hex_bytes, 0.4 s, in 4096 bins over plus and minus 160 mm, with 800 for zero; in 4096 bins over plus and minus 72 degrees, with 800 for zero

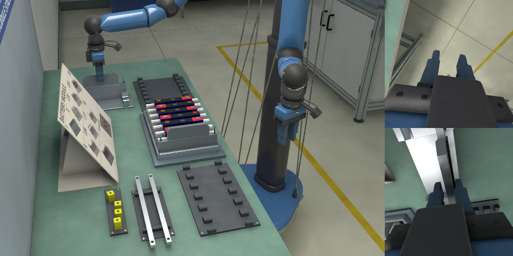R -387 791 1672, 0 100 1, -25 0 97, 24. L 307 777 1183, 0 100 0, 84 0 55, 33. Base. Camera 895, 0 53 85, 100 0 0

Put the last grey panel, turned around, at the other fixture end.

805805819800800800FFF800800800800800800A56800800800
